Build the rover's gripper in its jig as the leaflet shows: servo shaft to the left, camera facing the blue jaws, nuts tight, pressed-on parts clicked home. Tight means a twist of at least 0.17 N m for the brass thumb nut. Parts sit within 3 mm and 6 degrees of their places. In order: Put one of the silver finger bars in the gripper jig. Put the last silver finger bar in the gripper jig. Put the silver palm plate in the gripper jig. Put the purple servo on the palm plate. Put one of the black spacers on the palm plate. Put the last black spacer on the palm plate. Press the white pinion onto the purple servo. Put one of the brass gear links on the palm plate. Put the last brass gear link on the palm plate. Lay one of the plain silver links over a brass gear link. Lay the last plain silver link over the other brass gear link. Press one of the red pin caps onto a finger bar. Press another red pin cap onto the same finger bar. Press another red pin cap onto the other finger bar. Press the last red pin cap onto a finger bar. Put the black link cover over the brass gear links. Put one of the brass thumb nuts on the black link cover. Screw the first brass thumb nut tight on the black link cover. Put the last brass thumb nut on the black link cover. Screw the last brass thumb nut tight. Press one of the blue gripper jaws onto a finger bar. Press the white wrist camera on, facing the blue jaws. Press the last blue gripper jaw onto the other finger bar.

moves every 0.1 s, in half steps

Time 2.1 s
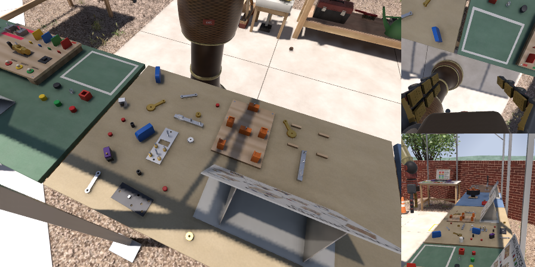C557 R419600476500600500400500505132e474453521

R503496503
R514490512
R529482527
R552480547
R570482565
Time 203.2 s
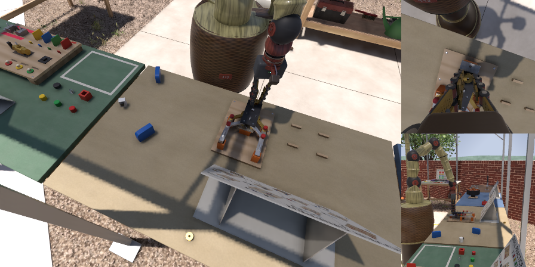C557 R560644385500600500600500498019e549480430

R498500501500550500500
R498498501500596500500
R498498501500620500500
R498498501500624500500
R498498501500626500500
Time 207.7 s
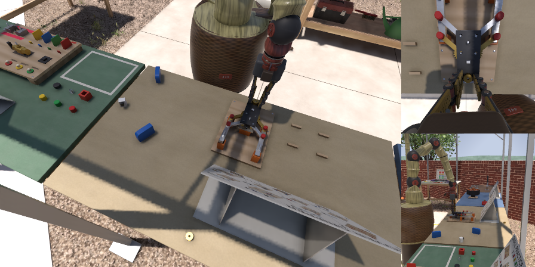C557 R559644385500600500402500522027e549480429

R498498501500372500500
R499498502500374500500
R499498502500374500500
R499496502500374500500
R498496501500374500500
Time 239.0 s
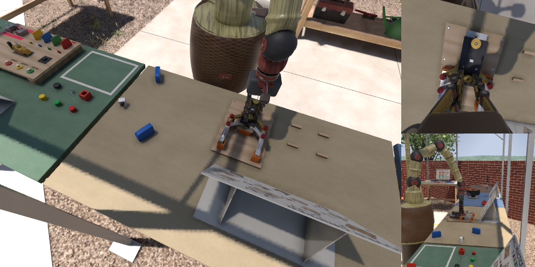C557 R552643366500600500599500487020e544484419

hold
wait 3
R498500501500508500500
R498500501500550500500
R498500501500594500500
R498500501500620500500
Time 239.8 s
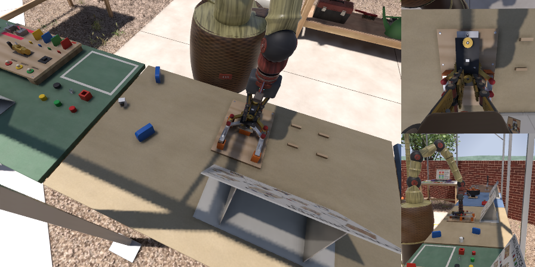C557 R552643365500600500590500456020e544485419

R498500501500626500500
R498500501500628500500
R496500501500628500500
R496500501500628500500
R496500501500628500500
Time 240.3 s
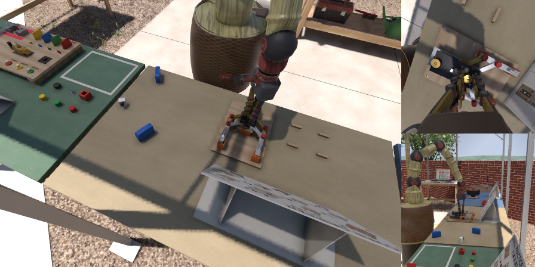C557 R552643365500600500501500400020e544485419

R496500501500628500500
R496500501500628500500
R496500501500628500500
R497500503500628500500
R495500504499628498500
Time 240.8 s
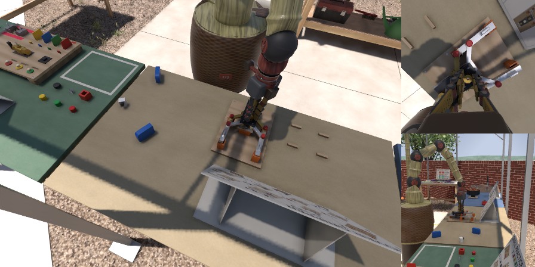C557 R551644365500600500411500455020e544485419

R495500504499628498500
R497500503500628500500
R497500503500626500500
R497500503500628500500
R497500503499628498500
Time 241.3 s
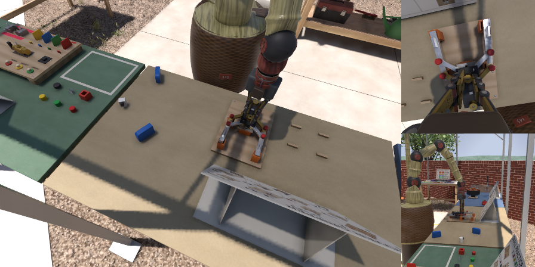C557 R551644365500600500420500560020e544485419

R497500503499628498500
R497500503500628500500
R499500502500628500500
R499500502498628501500
R499500502500628500500
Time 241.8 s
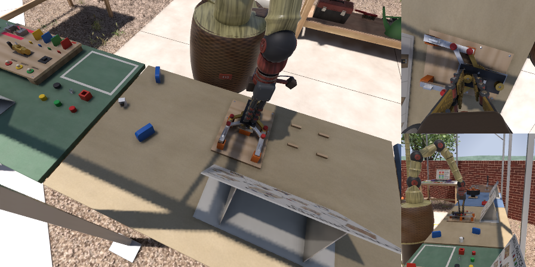C557 R551644365500600500518500598020e544485419

R499500502500628500500
R499500502500628500500
R499500502498620501510
R499500502498578501506
R499500502500532500500
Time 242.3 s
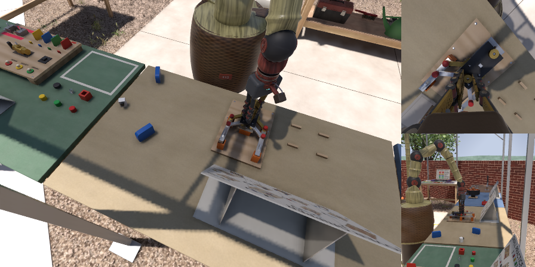C557 R552644366500600500592500539021e544485419

hold
R499496502
hold
hold
hold
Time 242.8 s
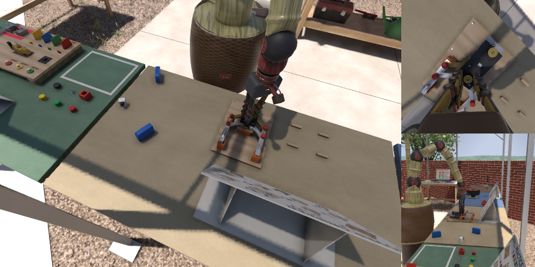C557 R551644366500600500593500536026e544485419

hold
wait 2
R497496503500452500500
R497496503500402500500
R496496501500374500500
R496498501500374500500
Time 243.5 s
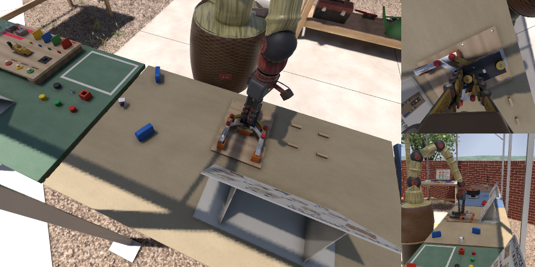C557 R551644366500600500569500572026e544485419

R498498501500374500500
R498498501500374500500
R498496501500372500500
R496496501500372500500
R497496503500374500500
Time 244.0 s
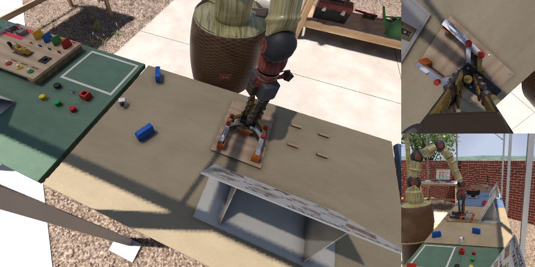C557 R551644365500600500455500589026e544485419

R498496501500374500500
R500496500500374500500
R500496500500374500500
R499498502500374500500
R499498502500374500500
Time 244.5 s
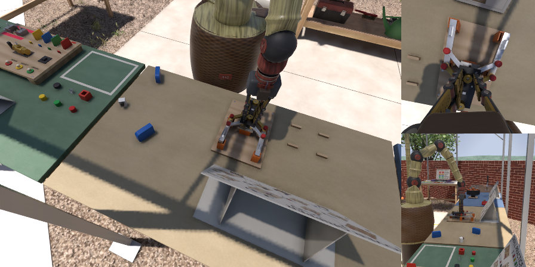C557 R551644365500600500400500499026e544485419

R499496502500374500500
R501496502500372500500
R501496502500372500500
R499498502500374500500
R499496502498374501500
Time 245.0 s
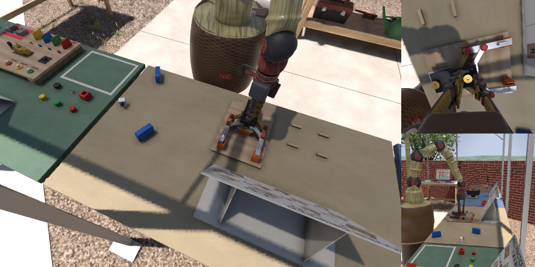C557 R552644365500600500457501410026e544485419

R499496502498374501500
R499496504500374500500
R499498504500382500488
R499498502500422500500
hold
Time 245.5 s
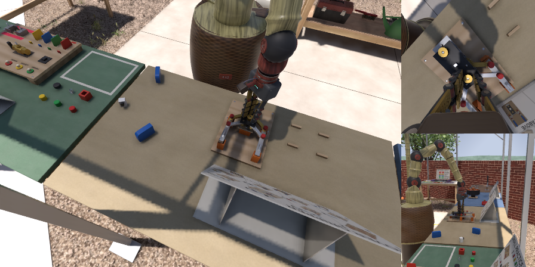C557 R552644365500600500551500414026e544485419

hold
hold
hold
hold
hold
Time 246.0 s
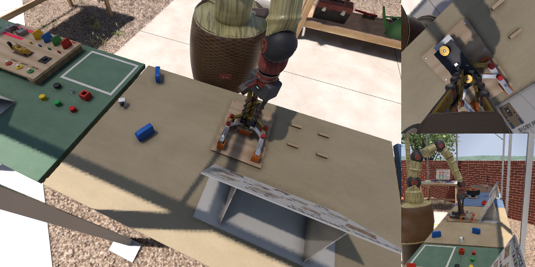C557 R552644365500600500553500415020e544485419

R497496503500498500491
hold
R499496502500508500500
R499496502500550500500
R498496501500596500500
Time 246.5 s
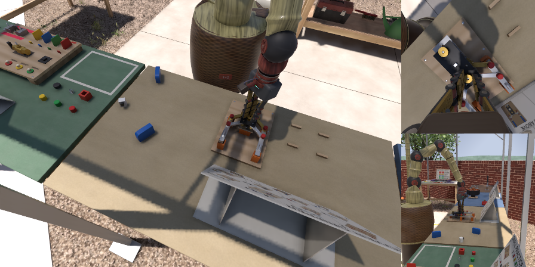C557 R552644365500600500542500409020e544485419

R496496501500620500500
R496496501500626500500
R496496501500626500500
R496496501500626500500
R496496501500626500500
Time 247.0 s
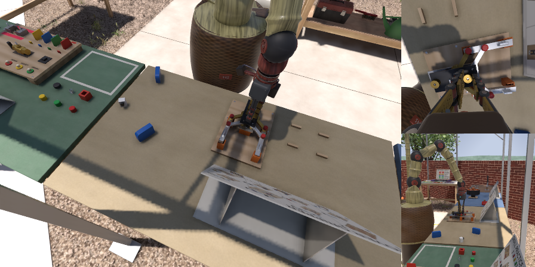C557 R552644365500600500449500414020e544485419

R496496501500628500500
R497496503500628500500
R497496503500626500500
R497496503500626500500
R497496503500626500500
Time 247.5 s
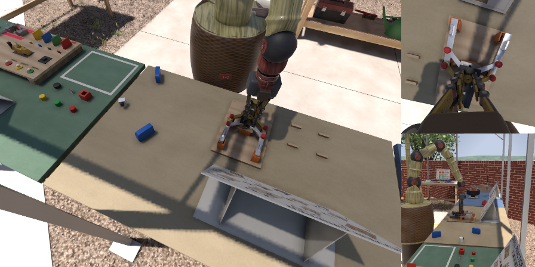C557 R551644365500600500400500508020e544485419

R497496503500628500500
R497496503498628501500
R497496503498626501500
R497496503500626500500
R497496503499626498500
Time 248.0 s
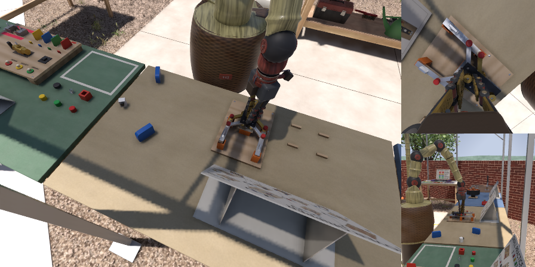C557 R551644365500600500474500597020e544485419

R497496503499626498500
R499496502500626500500
R499496502500628500500
R499496502500628500500
R499496502500618500510
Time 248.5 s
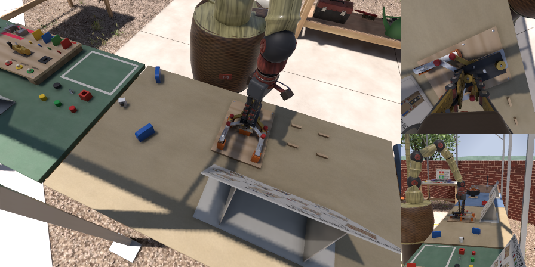C557 R551644366500600500576499565020e544485419

R499496502500576500506
R499496502498532501500
hold
hold
hold
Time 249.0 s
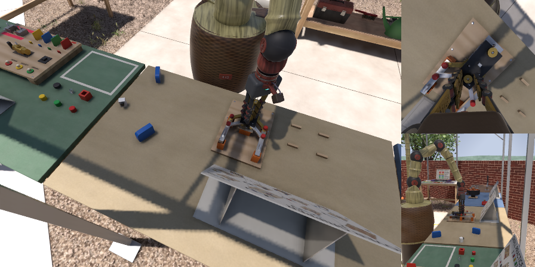C557 R551644366500600500593500536026e544484419

hold
hold
R497498503500450500500
R497496503500400500500
R496496501501376502500
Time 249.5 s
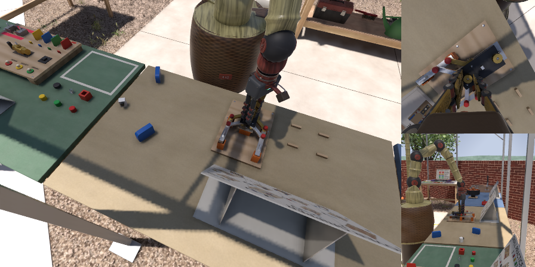C557 R551644366500600500576500564026e544485419

R496496501501374502500
R498498501500374500500
R497498503500374500500
R496498501500374500500
R498496501500372500500
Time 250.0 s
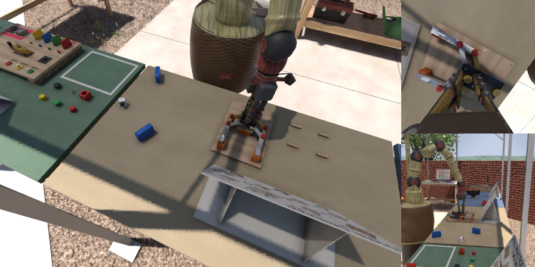C557 R551644365500600500476500597026e544485419

R498496501500372500500
R498496501500374500500
R499498502500374500500
R498498501500374500500
R499498502500374500500
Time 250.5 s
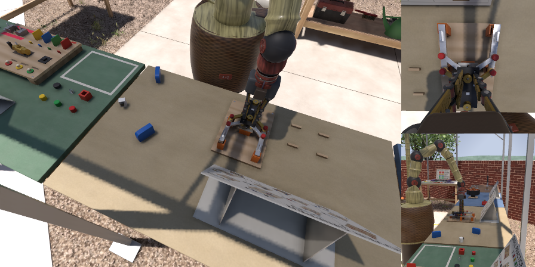C557 R551644365500600500402500521026e544485419

R500496500500374500500
R501496502500372500500
R499496502498372501500
R499498502498374501500
R499498502498374501500
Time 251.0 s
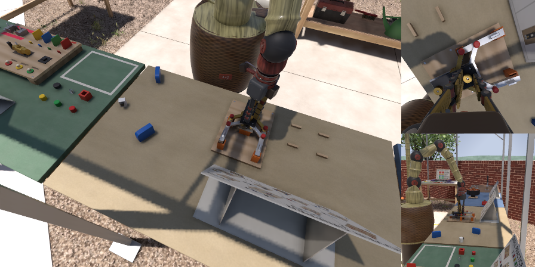C557 R551644365500600500438500422026e544485419

R501496502501374502500
R499496504501374502500
R499496502500374500500
R499498504500382500488
R499496502500422500500
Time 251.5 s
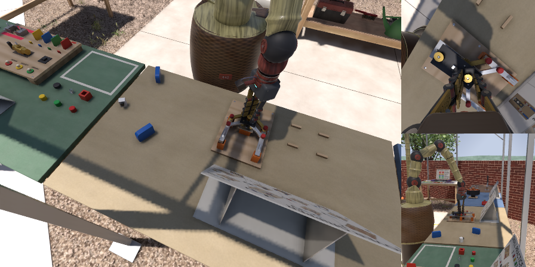C557 R552644365500600500541500409026e544485419

hold
hold
hold
hold
hold
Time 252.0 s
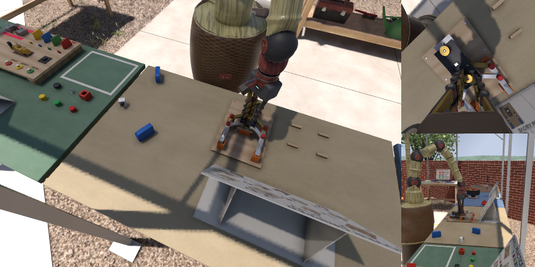C557 R552644365500600500553501415020e545485419

R499498502499500498492
R499498502499508498500
R499498502500548500500
R498498501500594500500
R498498501500620500500
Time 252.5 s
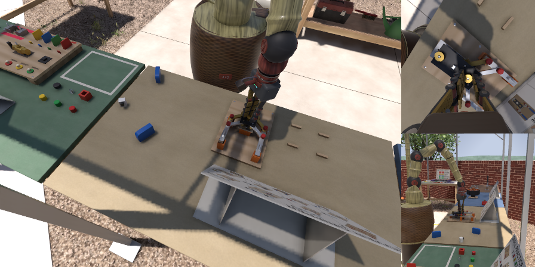C557 R552644365500600500524500403020e544485419

R498498501500626500500
R496498501500628500500
R496498501500628500500
R496498501500626500500
R496498501500626500500
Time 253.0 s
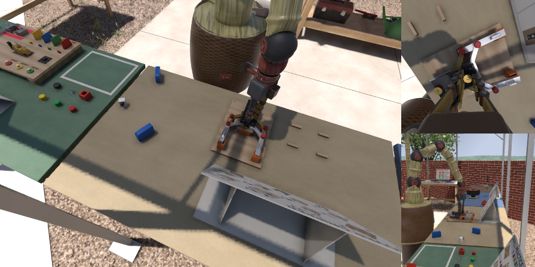C557 R551644365500600501423500436020e544485419

R496498501498626501500
R496498501498626501500
R497498503498626501500
R497498503499628498500
R497498503499628498500
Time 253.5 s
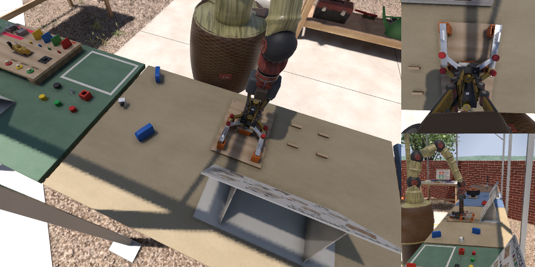C557 R551644365500600500409500541020e544485419

R497498503500626500500
R497498503500626500500
R497498503500626500500
R497498503500628500500
R497498503500626500500
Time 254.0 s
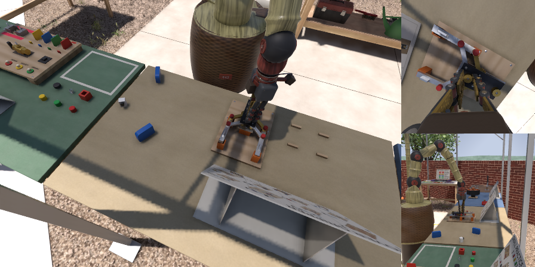C557 R551644365500600500496500600020e544485419

R497498503500626500500
R499498502500626500500
R499498502500628500500
R499498502500618500510
R499498502500578500506
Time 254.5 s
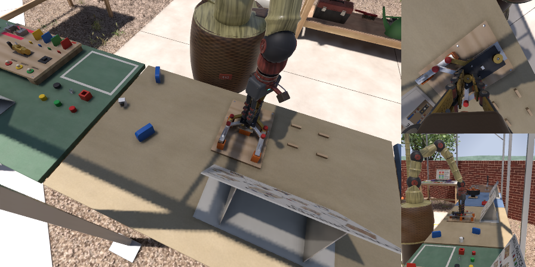C557 R551644365500600500587500549020e544485419

hold
hold
hold
hold
hold
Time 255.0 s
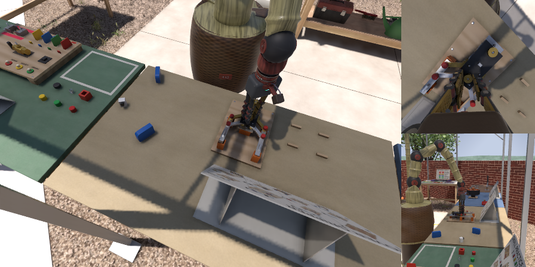C557 R551644366500600500593500536026e544485419

R499496502
hold
hold
R497496503500454500500
R497496503500406500500
R496498501500380500500
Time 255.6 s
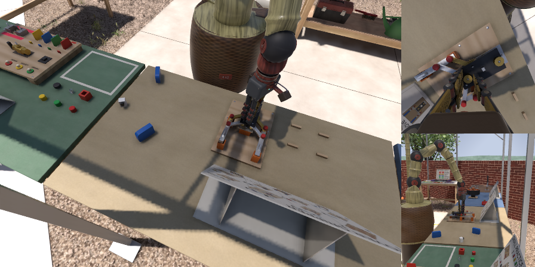C557 R551644366500600500570500571026e544485419

R498498501500380500500
R498498501500380500500
R499496502500378500500
R496496501500378500500
R496496501500378500500
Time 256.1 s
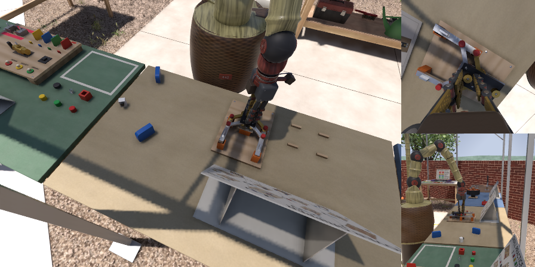C557 R551644365500600500472500596026e544485419

R498496501500380500500
R498498501500380500500
R498498501500378500500
R498498501500378500500
R499496502500380500500
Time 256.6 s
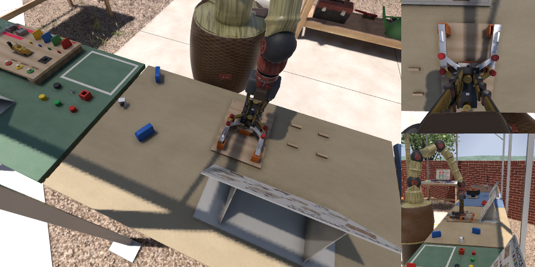C557 R551644365500600500402500521026e544485419

R499496502500380500500
R501496502500378500500
R501498502500378500500
R501498502500378500500
R499498502500380500500
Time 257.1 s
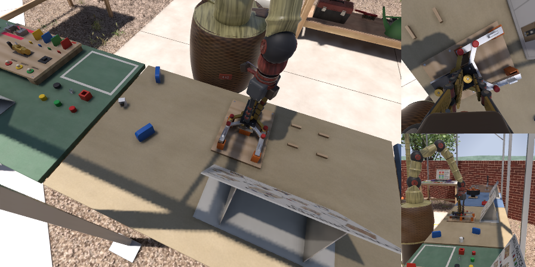C557 R552644365500600500434500425026e544485419

R499496502500380500500
R499496502500380500500
R499496502498378501500
R499498504498378501500
R499498504500378500500
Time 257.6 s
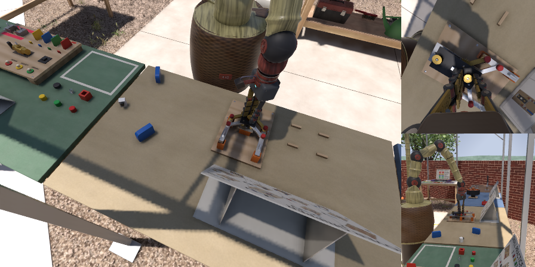C557 R552644365500600500534500406026e544485419

R499496502500380500500
R499496502500380500500
R497496503500386500484
R497498503500426500500
R499496502500470500500
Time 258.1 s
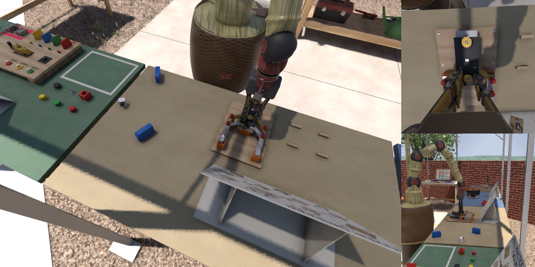C557 R551644365500600500593500464024e544485419

hold
R499496502
hold
hold
hold
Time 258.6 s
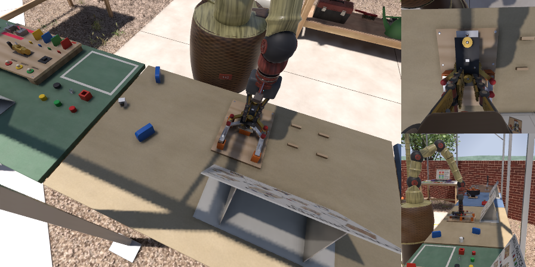C557 R552644365500600500594500465020e544485419

R499496502500508500500
R499496502500550500500
R498496501500596500500
R498496501500620500500
R498496501500626500500
